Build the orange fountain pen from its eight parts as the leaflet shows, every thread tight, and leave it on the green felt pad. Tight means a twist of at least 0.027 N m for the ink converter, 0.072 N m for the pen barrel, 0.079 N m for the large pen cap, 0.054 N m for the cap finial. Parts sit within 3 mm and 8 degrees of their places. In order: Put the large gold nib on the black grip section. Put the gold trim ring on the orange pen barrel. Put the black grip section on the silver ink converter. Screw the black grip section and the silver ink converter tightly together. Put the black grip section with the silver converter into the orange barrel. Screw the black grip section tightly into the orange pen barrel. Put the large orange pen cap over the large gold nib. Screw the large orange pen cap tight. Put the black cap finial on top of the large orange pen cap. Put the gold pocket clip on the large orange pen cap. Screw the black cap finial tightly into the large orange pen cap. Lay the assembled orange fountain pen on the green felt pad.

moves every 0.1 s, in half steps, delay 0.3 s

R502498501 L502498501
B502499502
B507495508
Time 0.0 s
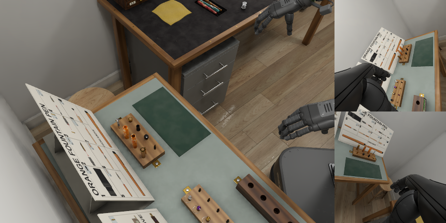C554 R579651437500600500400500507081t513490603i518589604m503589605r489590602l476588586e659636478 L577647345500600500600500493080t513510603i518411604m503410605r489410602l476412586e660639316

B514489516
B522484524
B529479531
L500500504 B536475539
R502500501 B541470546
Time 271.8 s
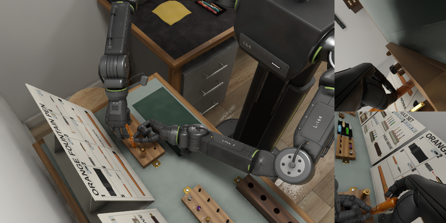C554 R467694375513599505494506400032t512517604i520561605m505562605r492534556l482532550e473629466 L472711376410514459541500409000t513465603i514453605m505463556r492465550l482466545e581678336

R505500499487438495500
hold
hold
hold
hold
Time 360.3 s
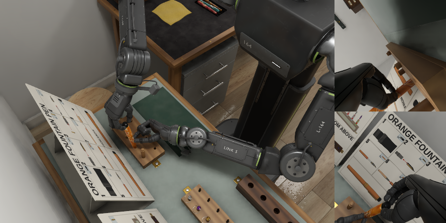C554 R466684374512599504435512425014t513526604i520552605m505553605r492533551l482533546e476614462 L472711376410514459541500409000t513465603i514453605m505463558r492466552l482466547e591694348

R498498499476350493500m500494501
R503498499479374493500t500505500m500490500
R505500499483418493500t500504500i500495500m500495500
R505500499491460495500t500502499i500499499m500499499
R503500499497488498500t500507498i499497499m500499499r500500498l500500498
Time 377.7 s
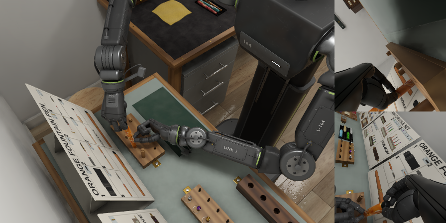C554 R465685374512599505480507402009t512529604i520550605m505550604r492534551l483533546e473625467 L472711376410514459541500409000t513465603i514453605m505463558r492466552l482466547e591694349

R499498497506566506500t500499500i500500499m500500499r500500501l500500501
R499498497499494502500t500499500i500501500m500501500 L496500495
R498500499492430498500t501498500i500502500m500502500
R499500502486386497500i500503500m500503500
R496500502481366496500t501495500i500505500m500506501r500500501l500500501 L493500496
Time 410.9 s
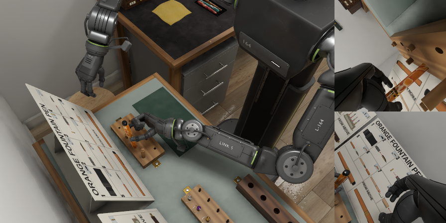C554 R444672396500600500449500414029t512518604i520560605m505560605r492534555l482533550e477614488 L468702375410512458541493409019t512483604i513438606m506463562r492466555l482467550e586687343

Lt500494500i500507500
Lt500489500i500512500
Lt500495500i500506499l500500499
Lt500499500i500503499l501500500
Lt500497500i500503500
hold
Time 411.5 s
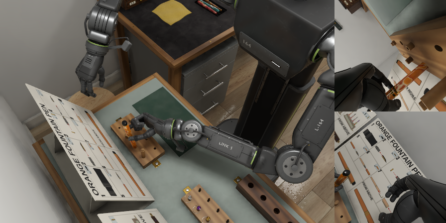C554 R444672397500600500449500414029t512518604i520560605m505560605r492534555l482533550e477614488 L468702375410512458541493409009t513476604i513446606m506463562r492466555l482467550e585687344

Lt500496500
Lt500498499i500504498
Lt501494498i502508497m500500498r500500499l500500499
Lt501491497i502510496m500500497r500500497l500500498
Li501508497
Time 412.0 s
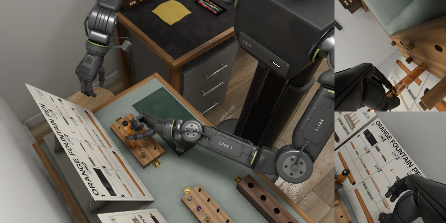C554 R444672397500600500449500414029t512518604i520560605m505560605r492534555l482533550e477614488 L468702375410512458541493409006t512474605i513448606m506463562r492466555l483467550e585687344

L502500501t501491498m500500497l500500498
Lm500500497r499500498l501500498
Lr499500498
Li501508498m500500497r500500498l500500498
hold
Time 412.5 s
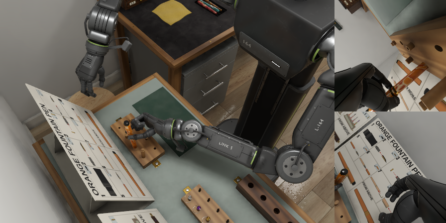C554 R444672397500600500449500414029t512518604i520560605m505560605r492534555l482533550e477614488 L468702375410512458541493409003t513473604i513450605m506463559r492466552l483467548e585687344

Lm500500498r500500498l500500498
Lm500500498r500500498
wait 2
Lm500499498r500499499l500499499e495488493
Le489474482
Le484460472
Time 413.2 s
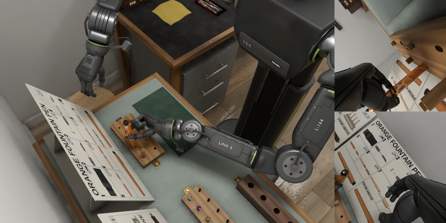C554 R444672397500600500449500414029t512518604i520560605m505560605r492534555l482533550e477614488 L468702375410512458541493409003t512473604i513450605m506463554r492466549l482467545e585687344

Le477450468
Lr499499499l500499499e473440466
Le469432466
L503496499e465426469
L501482498
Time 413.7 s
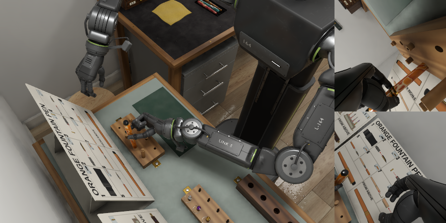C554 R444672397500600500449500414029t512518604i520560605m505560605r492534555l482533550e477614488 L468702375410512458541493409004t512473604i513450605m506462552r492465548l482466544e583683340

L498466499
L499450502
L501442505
L509442512506496497500e482444483
L519448523513490494500
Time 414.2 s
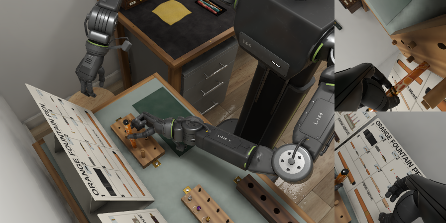C554 R444672396500600500449500414029t512518604i520560605m505560605r492534555l482533550e477614488 L468700375410512458541493409004t513473604i513450605m506462552r491464547l482465543e578670335

L529464530527478490500
L534482533537468484500
L538498535545460482500
L539508536549458479500
L541512537550456480500
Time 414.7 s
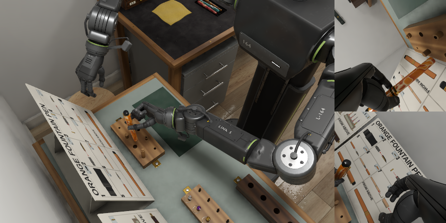C554 R444672396500600500449500414029t512518604i520560605m505560605r492534555l482533550e477615488 L469690378412517455545498411004t513472604i513450605m506462552r491464547l482465543e575661332

L539512536550456480500
L539512536552456481500e484538537
L540512534550456480500
L540512534550456480500
L539510533550458480500
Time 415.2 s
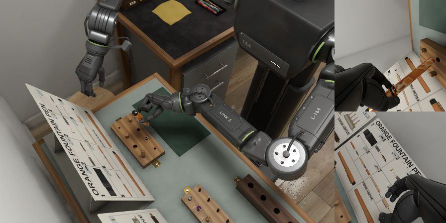C554 R444672397500600500449500414029t512518604i520560605m505560605r492534555l482533550e477615488 L477692384430543443568516429004t513472604i513450605m506462552r491464547l482465543e572666336

L534510529544464484500
L528508523536470486500
L521506524529478489500e484500516
L519504527526482492500e442398488
L523506520528476488500e415306479
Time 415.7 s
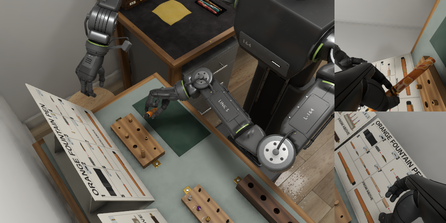C554 R444672397500600500449500414029t512518604i520560605m505560605r492534555l482533550e477614488 L484695391454570446587525459004t513472604i513450605m506462552r491464547l482465543e569673344

L532510513534466485500e413282492
L536512509541458480500e437324510
R504498500 L540512514547454478500e461386519
L542512519550454478500e477428517
L540516523551454479500e486454513
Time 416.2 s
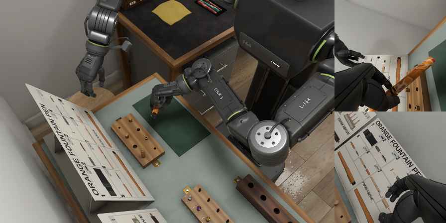C554 R444672396500600500449500414029t512518604i520560605m505560605r492534555l482533550e477614488 L489698396467583456594525478003t513472604i513451605m506462552r491464547l482465543e559655343

L536520523551456479500e491464508
L530522520551456479500e495470504
L527532518543464481500e494478506
Re499500497 L527544518533472487500e496496507
L523560516t501491497i501509497r500499500l500499500
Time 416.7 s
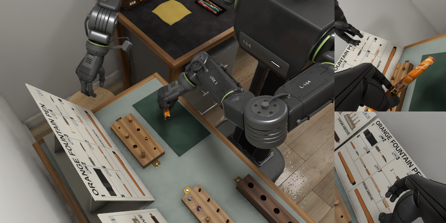C554 R444672396500600500449500414029t512518604i520560605m505560605r492534555l482533550e477614488 L497701401490597479598513514003t513472604i513451605m506462552r491464547l482465543e554639346

L519576511509492496500
L513580505
L508572502e499548511
L506552501502500501500i501504499
hold
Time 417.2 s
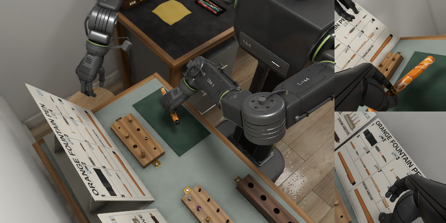C554 R444672397500600500449500414029t512518604i520560605m505560605r492534555l482533550e477614488 L501711405500600499595500532003t513472604i513451605m506462552r491464547l481465543e553639348

hold
L503502499
Li500504499
hold
hold
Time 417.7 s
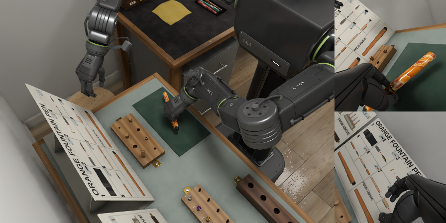C554 R444672396500600500449500414029t512518604i520560605m505560605r492534555l482533550e477614488 L502721405501600500594499533000t513467603i514455604m506462552r491464547l481465543e553646349

hold
L503500499503500502500t500498500i500502499m500500501
L504504498513500505500r500501501l501501501
L504506498521500507500t501499500i500501500m500501502
L503508495526500510500t501499500i500499500m500501502r500501502l501501502
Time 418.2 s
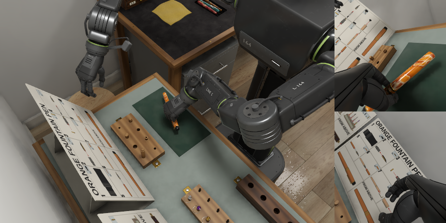C554 R444672396500600500449500414029t512518604i520560605m505560605r492534555l482533550e477614488 L502721405501600500594499533000t513467603i514455604m506462552r491464547l481465543e553646349

L504508498523500508500t501500500m500501503r500501502e526518471
L504510498m500500503r500501502l500501502
L503510499508500502500t500501500m500500503r500501502l500501502
L502510501t499498500i500503500
L502508501t499496499i501506499m499500500
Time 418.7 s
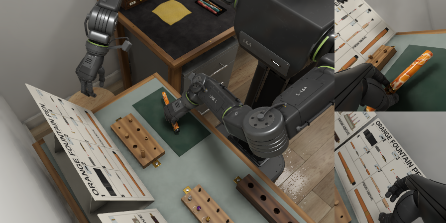C554 R444672396500600500449500414029t512518604i520560605m505560605r492534555l482533550e477614488 L502722405496599512594499533000t514468603i514454604m506463555r491465549l482466545e557649344

L503508499t500494498i501506498m500500498r500499498l500499499
L503508499t500496499i501504499
L503498499t500498500i500501500
Lt500499500i499500500r500500501
Lm500500501l501500501
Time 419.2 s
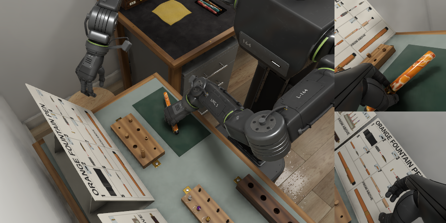C554 R444672397500600500449500414029t512518604i520560605m505560605r492534555l482533550e477614488 L502724405496599516594499533000t513468603i514456604m505463557r492466551l482467546e558651343

Li500501500
Lm500500502r500500501
hold
hold
Lt500499500
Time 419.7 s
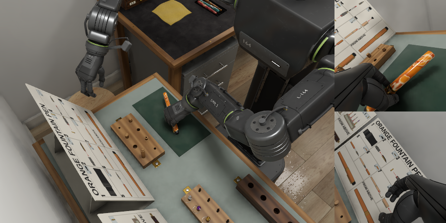C554 R444672396500600500449500414029t512518604i520560605m505560605r492534555l482533550e477614488 L502724405496599516594499533000t513469604i514455605m506463556r492465550l482466546e558651343

Lt501500500i500500499m500500499
L503498499t500501500i500499500
Lt500502500i500498500
Lt500503500i500497500
hold
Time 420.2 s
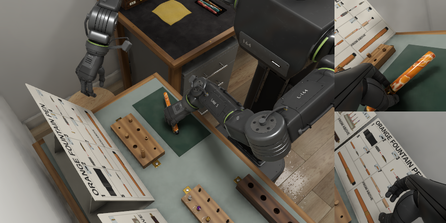C554 R444672396500600500449500414029t512518604i520560605m505560605r492534555l482533550e477614488 L502724405495599516594499533000t513469604i514455605m506463557r492465551l482466546e558651343

Lt500502500
Lt500501500
Lt500502500i499498500
hold
hold
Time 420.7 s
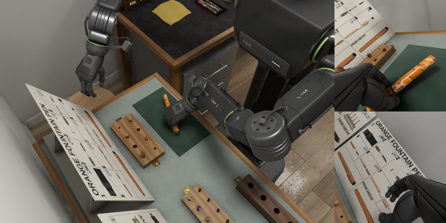C554 R444672397500600500449500414029t512518604i520560605m505560605r492534555l482533550e477614488 L502724405495599516594499533003t513473604i514451605m506463557r492465551l482466546e558651343

hold
Lt500502500i500496500m500500502r500500501l500500501
Lt500503500m500501503r500501503
Lm499500504l500500501
Lt500503500i500498500m499501503r500501503l500500501
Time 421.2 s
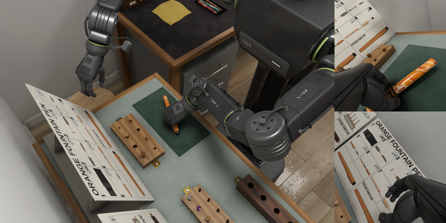C554 R444672397500600500449500414029t512518604i520560605m505560605r492534555l482533550e477614488 L502724405495599516594499533006t513475604i513449605m506463557r492465551l482466546e558651343

Li499497500m500500502l500500501
Lt500501500m500500502l500500501
Lt500506500i500493500r500500501l500500501
Ll500501502
hold
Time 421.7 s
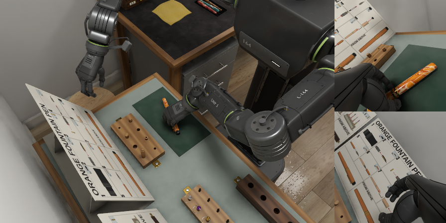C554 R444672397500600500449500414029t512518604i520560605m505560605r492534555l482533550e477614488 L502724405495599516594499533012t513478604i513444605m505464561r492466555l482466548e558651343

hold
L502484501
L503462499i499499500
L506438497
L511420493t500501500i500498500e507446479
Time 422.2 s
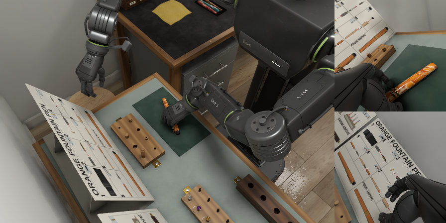C554 R444672397500600500449500414029t512518604i520560605m505560605r492534555l482533550e477614488 L502724405495599516594499533020t513484604i513438605m505464563r492466556l482467550e558651343

L523404481
L537388471t500501500e532418456
L548378460t500502500i500499500
L553374456
L548386460i500499500e558418455
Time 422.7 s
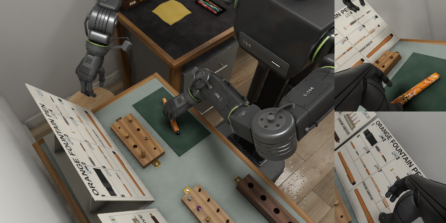C554 R444672397500600500449500414029t512518604i520560605m505560605r492534555l482533550e477614488 L504711403495599516594499533022t512485604i513436605m505464563r492466556l482467550e559644340

L541408468
L529438477
L519464488
hold
hold
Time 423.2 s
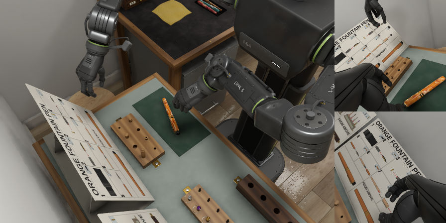C554 R444672396500600500449500414029t512518604i520560605m505560605r492534555l482533550e477615488 L512690396495599516594500533024t512486604i513435605m505464563r492466556l482467550e569628331

hold
hold
hold
hold
hold
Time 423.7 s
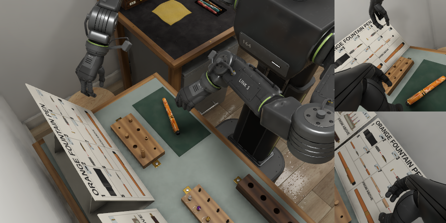C554 R444672396500600500449500414029t512518604i520560605m505560605r492534555l482533550e477615488 L513687395495599516594499533024t512486604i513435605m505464563r492466556l482467550e571625330

hold
hold
hold
hold
hold
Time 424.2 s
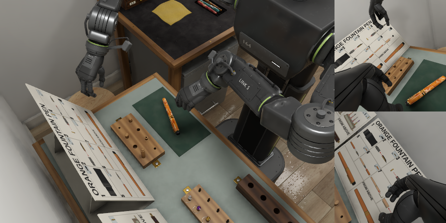C554 R444672396500600500449500414029t512518604i520560605m505560605r492534555l482533550e477614488 L513687395495599516594499533024t512486604i513435605m505464563r492466556l482467550e571625330

done
